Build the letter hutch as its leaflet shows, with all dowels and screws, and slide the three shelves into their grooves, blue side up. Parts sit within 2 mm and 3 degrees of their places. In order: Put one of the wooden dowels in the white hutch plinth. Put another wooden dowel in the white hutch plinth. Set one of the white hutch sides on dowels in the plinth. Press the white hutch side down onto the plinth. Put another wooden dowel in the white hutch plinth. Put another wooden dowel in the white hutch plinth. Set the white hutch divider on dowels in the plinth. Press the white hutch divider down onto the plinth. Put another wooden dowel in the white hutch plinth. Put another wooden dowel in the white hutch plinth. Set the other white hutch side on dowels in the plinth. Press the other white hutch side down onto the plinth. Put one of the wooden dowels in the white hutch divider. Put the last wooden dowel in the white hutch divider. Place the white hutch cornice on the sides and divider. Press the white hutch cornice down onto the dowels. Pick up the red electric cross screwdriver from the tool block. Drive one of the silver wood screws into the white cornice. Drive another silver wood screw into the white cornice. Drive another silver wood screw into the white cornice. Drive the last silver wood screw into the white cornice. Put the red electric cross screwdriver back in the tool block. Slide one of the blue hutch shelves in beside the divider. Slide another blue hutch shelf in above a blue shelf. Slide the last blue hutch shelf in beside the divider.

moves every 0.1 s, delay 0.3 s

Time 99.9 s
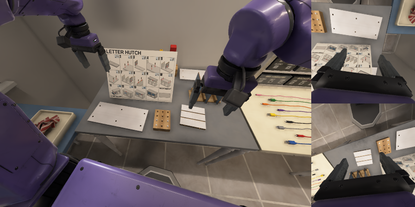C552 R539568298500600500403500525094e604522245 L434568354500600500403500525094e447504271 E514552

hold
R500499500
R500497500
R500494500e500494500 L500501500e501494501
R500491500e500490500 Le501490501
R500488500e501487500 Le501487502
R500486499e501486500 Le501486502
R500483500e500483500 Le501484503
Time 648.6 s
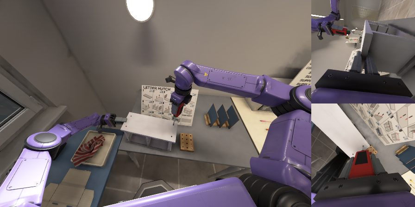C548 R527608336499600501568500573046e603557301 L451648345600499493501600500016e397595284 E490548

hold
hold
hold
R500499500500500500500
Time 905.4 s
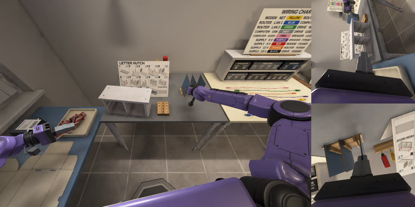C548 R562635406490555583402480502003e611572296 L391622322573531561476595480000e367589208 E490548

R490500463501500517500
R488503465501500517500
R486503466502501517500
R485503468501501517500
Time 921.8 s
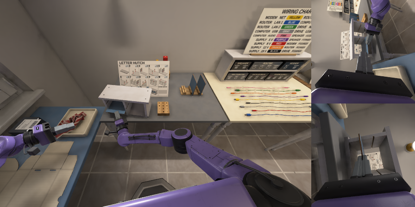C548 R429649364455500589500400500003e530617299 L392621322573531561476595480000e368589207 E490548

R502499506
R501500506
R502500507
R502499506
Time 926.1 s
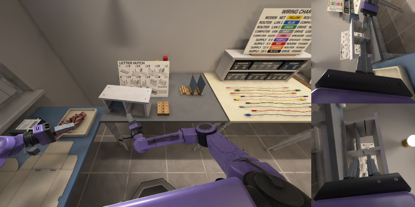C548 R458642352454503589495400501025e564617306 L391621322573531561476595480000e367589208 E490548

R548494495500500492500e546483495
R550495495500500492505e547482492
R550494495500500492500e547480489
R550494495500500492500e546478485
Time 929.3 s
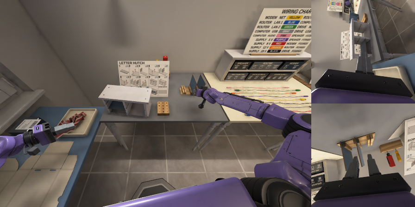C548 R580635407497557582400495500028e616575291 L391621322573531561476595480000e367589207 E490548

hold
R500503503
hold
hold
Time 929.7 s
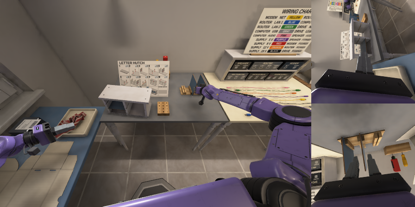C548 R583639414500558582400499500028e611575296 L391621322573531561476595480000e367589207 E490548

hold
R500502501500500500503
R500504503500500499495
R500506508
R500508512501500499497
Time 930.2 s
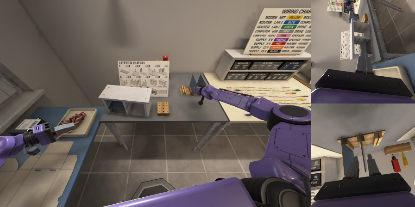C548 R583639415500557582400499501029e610575297 L391621322573531561476595480000e367589207 E490548

R499510513
R500510513500500500500
R500507510
R500505506
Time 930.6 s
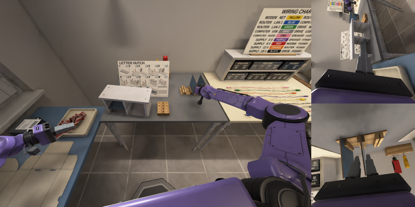C548 R583642419501557582400501501020e607577301 L391621322573531561476595480000e367589207 E490548

R500503503
R500501501500500500503
hold
hold
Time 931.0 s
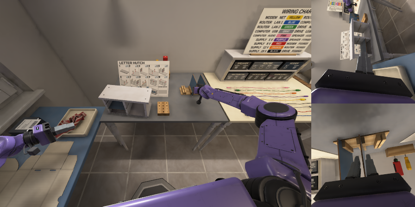C548 R583644422501557582400500501020e603578303 L391621322573531561476595480000e367589207 E490548

R500500500500500500496
hold
R500500500
hold
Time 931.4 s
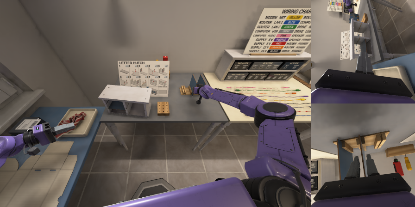C548 R582644422501557582400500500019e603578303 L391621322573531561476595480000e367589207 E490548

hold
R501499500500500500491
hold
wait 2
R500500500500500500491
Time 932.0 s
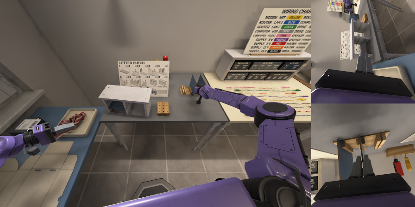C548 R583644422501557582400500500010e603578303 L391621322573531561476595480000e367589207 E490548

hold
hold
hold
hold
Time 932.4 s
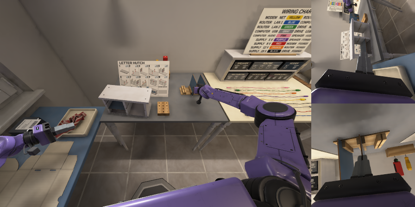C548 R583644422501557582400500500003e603578303 L391621322573531561476595480000e367589207 E490548

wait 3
R500495499
R500490497
R500481493e511494491
R498477486501500502500
R496478477501501507500
R494486469501501512500
R493493463501501516500
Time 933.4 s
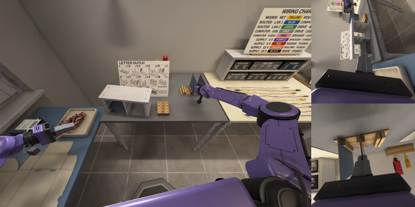C548 R583640420501557582400500500003e607575300 L391621322573531561476595480000e367589207 E490548

R492497459501501517500
R491497458501501517500
R491497458501501517500
R488498459502500517500
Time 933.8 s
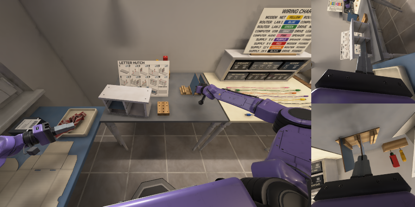C548 R580635409493556583401485502003e617575289 L391621322573531561476595480000e367589207 E490548

R485500460502500518500
R481502463501501518500
R477502467501501518500
R474503468501501517500
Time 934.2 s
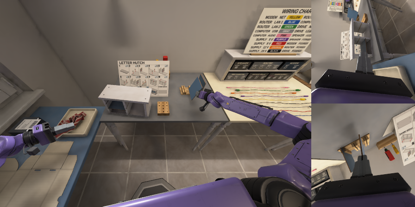C548 R576634393483552584407464503003e624577276 L391621322573531561476595480000e367589207 E490548

R472504468501500517500
R473503468501501517500
R474502468501501518500
R474501469501501518500
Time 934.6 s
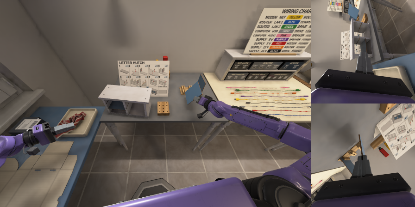C548 R568635381473545585417445504003e627578269 L391621322573531561476595480000e367589207 E490548

R474502469502501518500
R474502469502501518500
R474502469502501518500
R473501469501500517500
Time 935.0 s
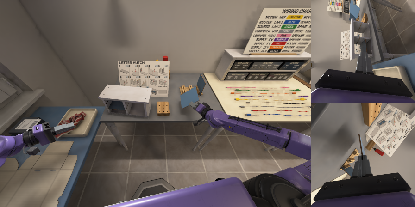C548 R558635369465537586431427504003e628579265 L391621322573531561476595480000e367589207 E490548

R473501469501500517500
R473501469501501517500
R473502470501501517500
R471502472501501515500
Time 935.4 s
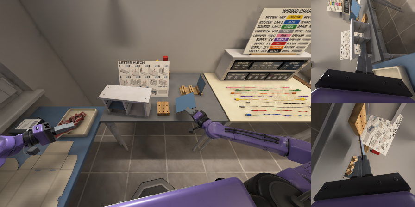C548 R550636359460528587447415503003e628580264 L391621322573531561476595480000e367589207 E490548

R469502473501501513500
R468501474501501510500
R467501474501500508500e488517523
R466501475501500508500
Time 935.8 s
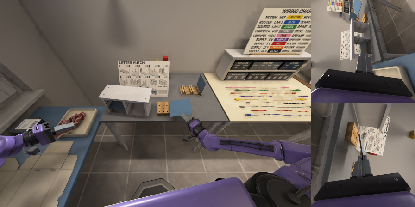C548 R539637348456518588466406503003e627582268 L391621322573531561476595480000e367589207 E490548

R468502476501500508500
R479501484
hold
hold
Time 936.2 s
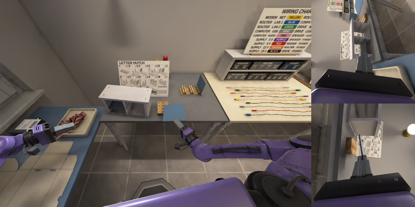C548 R527637338455512589478403502003e623588277 L391621322573531561476595480000e367589207 E490548

R500499500
hold
R498500499
R487501491500500503500
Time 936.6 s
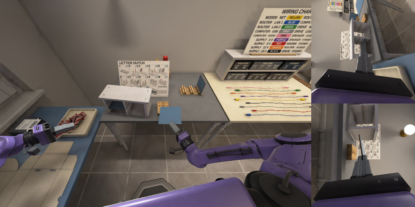C548 R522638334455509589482402501003e620591281 L392621322573531561476595480000e368589207 E490548

R476501483501500506500
R467501478501501508500
R465500478501501508500
R465500477500500507500e470532516
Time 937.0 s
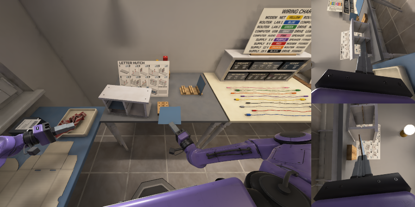C548 R519638332455508589484401501003e617594285 L391621322573531561476595480000e367589207 E490548

R467500477501500507500
R466500480501500507500
R464500485501500506500
R459500494
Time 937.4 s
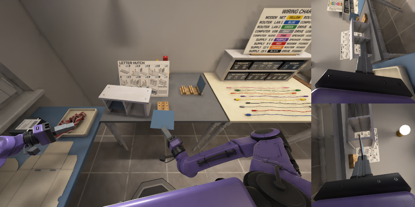C548 R506638324455503589494400501003e606606292 L392621322573531561476595480000e368589207 E490548

R457500501
R456498505
R458498506e462515509
R458498506e463513507
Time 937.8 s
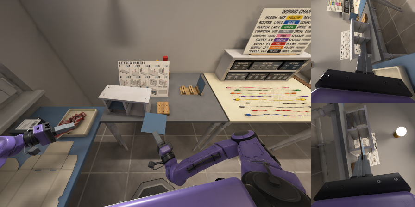C548 R492638320455499589500400499003e592616297 L391621322573531561476595480000e367589207 E490548

R459499506e462511506
R458500506e461509505
R458501507
R458500506
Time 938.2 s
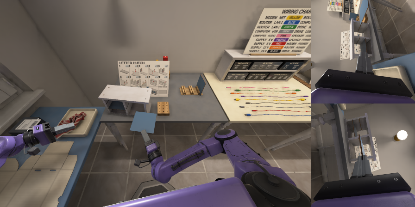C548 R476638322455499589500400499003e577621300 L391621322573531561476595480000e367589207 E490548

R458500505
R459499506
R459500507e463502498
R459500508e464501496
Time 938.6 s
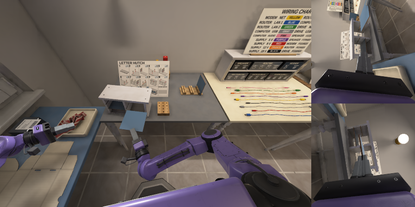C548 R461638325455499589500400499003e562623301 L391621322573531561476595480000e368589207 E490548

R459500508e464500495
R460499509e465496495
R461499511e466495495
R463499515500498500500
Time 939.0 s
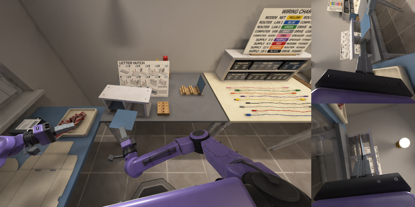C548 R445638327456499590500400500003e548624300 L391621322573531561476595480000e368589207 E490548

R466500518500497500500
R475499517
R484499512
R493499507
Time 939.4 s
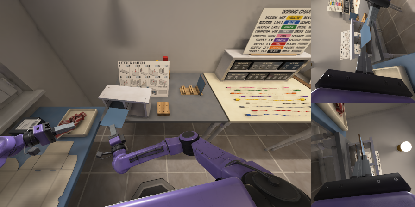C548 R431638332455499589500400500003e536622298 L392621322573531561476595480000e368589208 E490548

R497499503500499500500
hold
R501500500
hold
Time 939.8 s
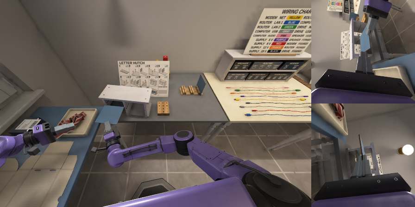C548 R425637336453500588500400500003e532620298 L392621322573531561476595480000e368589207 E490548

hold
hold
hold
R501499502
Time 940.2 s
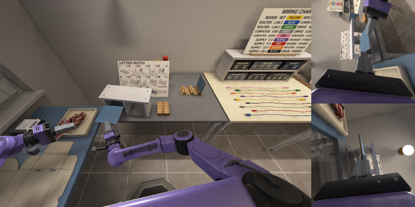C548 R425637336453500588500400500003e532620298 L391621322573531561476595480000e368589207 E490548

R502499503
R502499503
R501500502
hold
R500500502
hold
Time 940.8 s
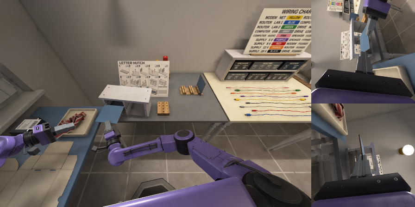C548 R425637337453500588500400500003e533620298 L391621322573531561476595480000e367589207 E490548

R501500502
hold
R501500501
hold
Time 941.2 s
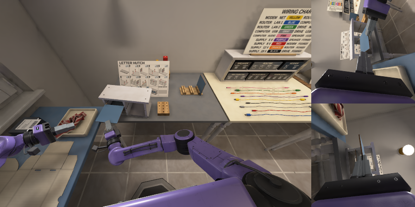C548 R425637338453500588500400500003e533620299 L392621322573531561476595480000e368589207 E490548

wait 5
R501499500
R502499500
R503499501
hold
hold
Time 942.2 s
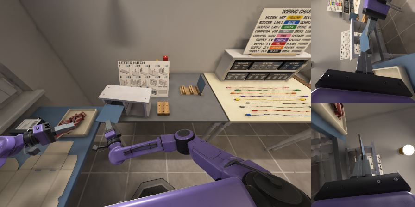C548 R426637338453500588500400500003e533620299 L392621322573531561476595480000e368589207 E490548

R501500501
hold
R501499501
R501499501
hold
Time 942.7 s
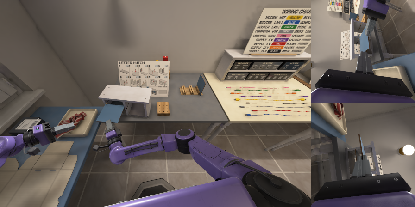C548 R426637338452500588500400500003e534619299 L392621322573531561476595480000e368589207 E490548

R501500501
R501500502
R502500503
R502500503
R500500499
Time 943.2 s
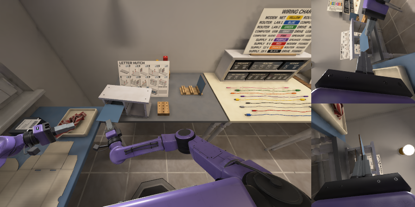C548 R426637339452500588500400500003e534619299 L392621322573531561476595480000e368589207 E490548

R500499498
hold
hold
hold
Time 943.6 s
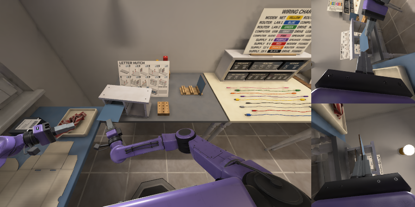C548 R426637339452500588500400500003e534619300 L392621322573531561476595480000e368589207 E490548

hold
R501500500
R502500501
R502500502
R502499503500501500500
R501499503
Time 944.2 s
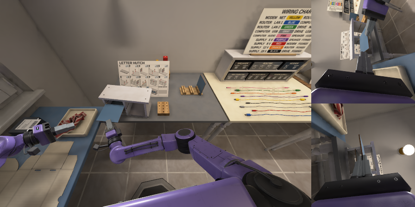C548 R426637339452500588500400500003e534619300 L392621322573531561476595480000e368589207 E490548

R501499503
R501500499
hold
hold
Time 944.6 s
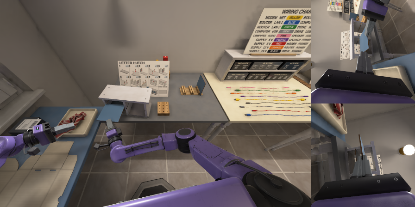C548 R426637340452500588500400500003e534619300 L392621322573531561476595480000e368589207 E490548

R501499500
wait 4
R500499501
R500499502500502500500
R499499503
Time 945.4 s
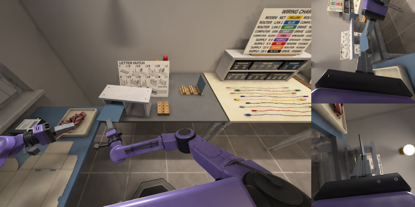C548 R426637340452500588500400500003e534619300 L392621322573531561476595480000e368589207 E490548

R500500504
R500500504500501500500
R500500504
R500500503500501500500
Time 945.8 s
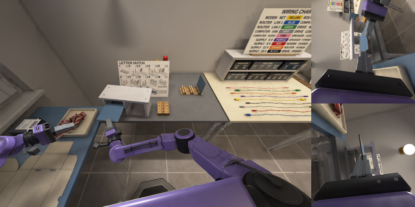C548 R426637341454500589500400500003e533619300 L392621322573531561476595480000e368589207 E490548

R500500504
R500499504500501500500
R500499504
R499499504500501500500
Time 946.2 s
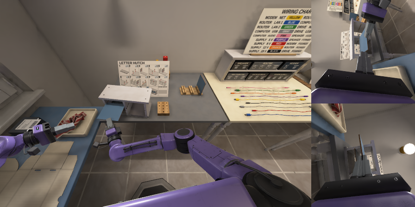C548 R426637342454500589500400500003e533618299 L392621322573531561476595480000e368589207 E490548

R500500504
R500500504
R501500504
R501499505
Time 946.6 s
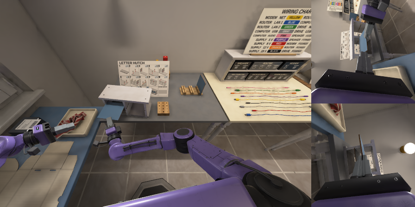C548 R425637344456500590500400500003e532618299 L391621322573531561476595480000e368589207 E490548

R501499506
R501499506
R502500505
R502500504
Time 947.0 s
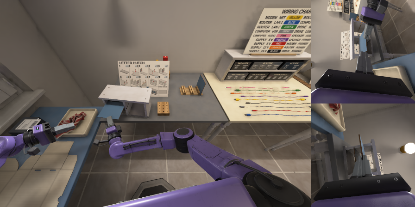C548 R426637345456500590500400500003e532618300 L391621322573531561476595480000e367589207 E490548

R501500503
hold
hold
hold
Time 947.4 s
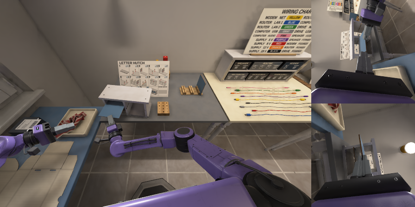C548 R426637347455500590500400500003e532617300 L391621322573531561476595480000e367589207 E490548

hold
R501499501501500500500
R501499503
R502500505
R501500506
R501500506
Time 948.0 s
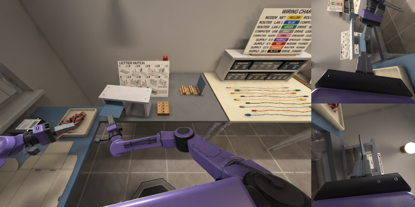C548 R426637348456500590500400500003e532617300 L391621322573531561476595480000e368589207 E490548

R501500506
R501499506
R501499507
R501499507
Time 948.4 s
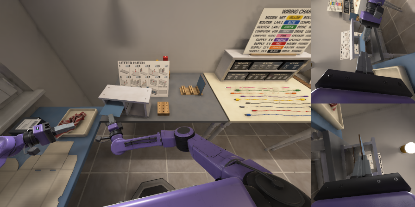C548 R427637350455500590500400500003e532617301 L391621322573531561476595480000e368589207 E490548

R502500507
R502500506
R502500506
R501499506
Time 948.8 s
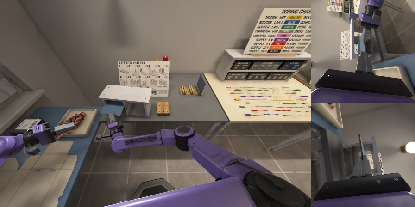C548 R427637353456500590500400500003e533616301 L392621322573531561476595480000e368589207 E490548

R501499506
R501499506
R501500506e501502499
R502500506
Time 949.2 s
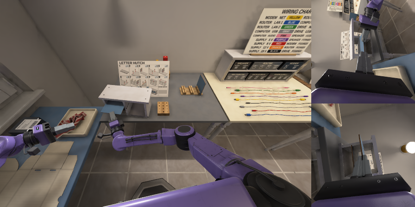C548 R427637355455500590500400500003e533615302 L391621322573531561476595480000e368589207 E490548

R502500506
R501500506
R501500507
R500500506
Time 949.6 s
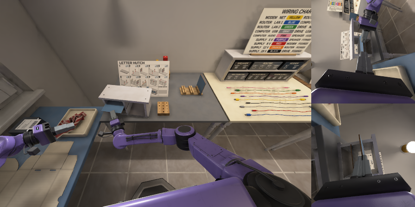C548 R428637357455500589500400500003e533616302 L392621322573531561476595480000e368589207 E490548

R501499506
R501499506
R501500507
R501500506
